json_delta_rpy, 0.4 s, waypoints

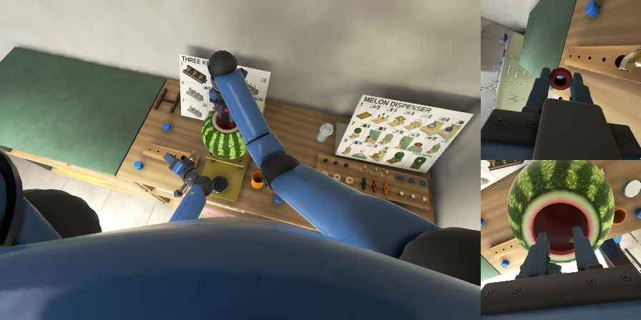R 546 96 314, 1 0 -100, -38 -93 0, 36. L 427 324 147, 56 75 -35, 2 -44 -90, 33. Base. Camera 89 6 962, 40 4 -91, 9 -100 0

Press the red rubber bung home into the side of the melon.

{"right": {"position": {"x": 0.0, "y": 0.2, "z": -0.1}}, "left": {"position": {"x": -30.4, "y": -58.4, "z": 4.0}, "rotation": {"roll": 20.5, "pitch": 11.9, "yaw": -25.0}, "grip": 0.29}, "base": {"forward": -0.1, "left": 0.0, "turn_left": 0.0}}
